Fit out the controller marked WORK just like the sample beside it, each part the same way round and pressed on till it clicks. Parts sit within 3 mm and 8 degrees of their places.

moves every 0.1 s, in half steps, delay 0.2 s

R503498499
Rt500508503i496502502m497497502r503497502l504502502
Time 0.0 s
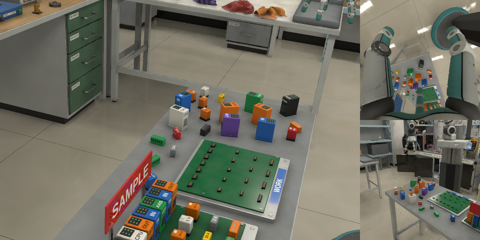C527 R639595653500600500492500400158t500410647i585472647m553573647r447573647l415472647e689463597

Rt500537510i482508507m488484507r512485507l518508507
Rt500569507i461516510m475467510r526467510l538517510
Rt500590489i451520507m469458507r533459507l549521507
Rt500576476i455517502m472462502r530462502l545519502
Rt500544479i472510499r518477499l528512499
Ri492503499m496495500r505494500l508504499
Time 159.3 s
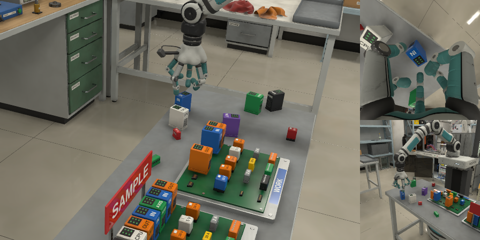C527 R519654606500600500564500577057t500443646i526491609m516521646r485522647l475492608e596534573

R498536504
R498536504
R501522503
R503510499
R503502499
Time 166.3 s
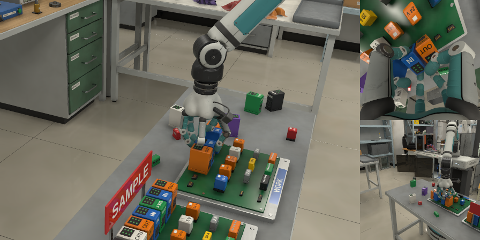C527 R525655517500600500406500534041t500451647i526491609m510515647r490515647l475492608e599523531

Rt500487500m502503500r498503500
Rt500486500
Rt500485500
R502498501t500496500m503503500r497503500
Rt500503500m503503500r497503500
Rt500506500m503503500r497503500
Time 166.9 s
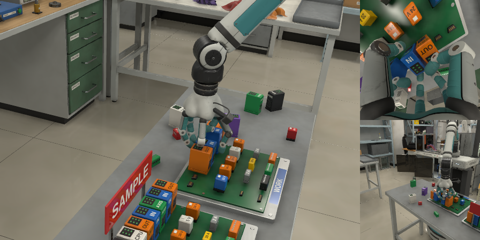C527 R525655517500600500406500534053t500438647i526491609m511517647r488518647l475492608e599523531

hold
Rm502502500
Rm501501500
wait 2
R502478505
R505458515
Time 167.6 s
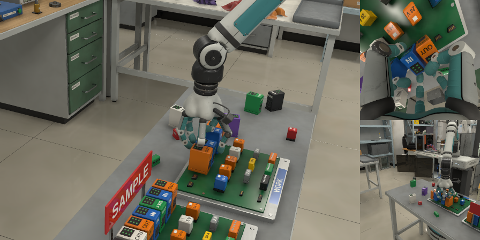C527 R525655517500600500406500534057t500442647i526491609m515521647r485521647l475492608e599523531

R516446546500502500500
R528444579500504500500
R542458602500504500500
R554478614500506500500
R561490614500506500500
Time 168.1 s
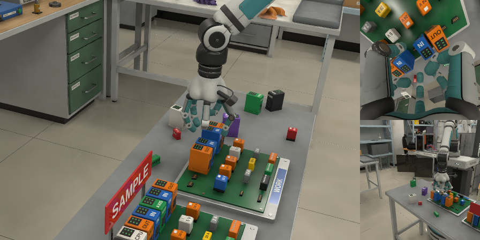C527 R528645527500600500407500536057t500442647i526491609m515521647r485521647l475492608e605516536

R566496612501506498500
R569500611501506498500
R569504611502506501500
R571506610502506501500
R571508610503506499500
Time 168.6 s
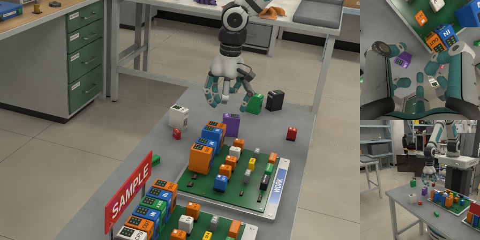C527 R545642558500600499409500541057t500442647i526491609m515521647r485521647l475492608e616508549

R567512610503506499500
R564516611501506498500
R561520614501506498500
R556522615502506501500
R545524605502506501500
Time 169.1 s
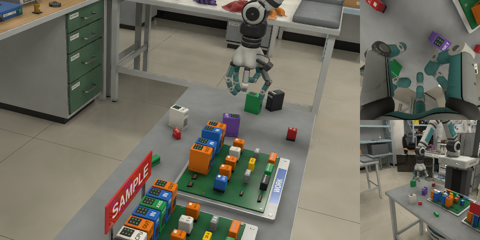C527 R563646588500600499411500546057t500442647i526491609m515521647r485521647l475492608e624505562

R534526590
R519522562503502499500
R509516536
R504508517
hold
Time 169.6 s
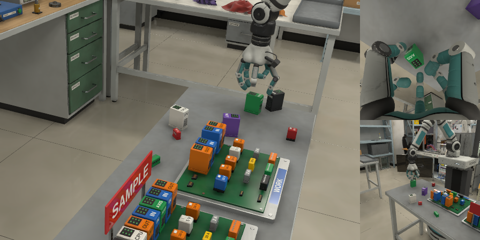C527 R574652614500600499413500550057t500442647i526491609m515521647r485521647l475492608e624510575

hold
hold
hold
R501498498
R499498497
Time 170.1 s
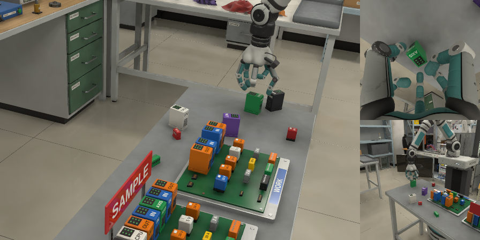C527 R575654616500600500413500550057t500442647i526491609m515521647r485521647l475492608e623511577

hold
hold
hold
R500518500
R500538500
R500538500
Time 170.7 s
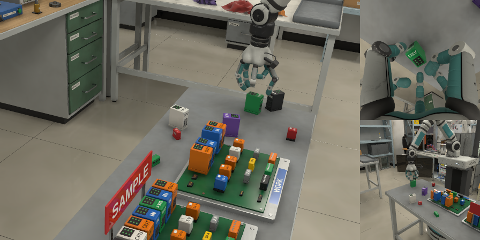C527 R574654616500600500413500550057t500442647i526491609m515521647r485521647l475492608e623511576

R500524500
R503510499
hold
hold
hold
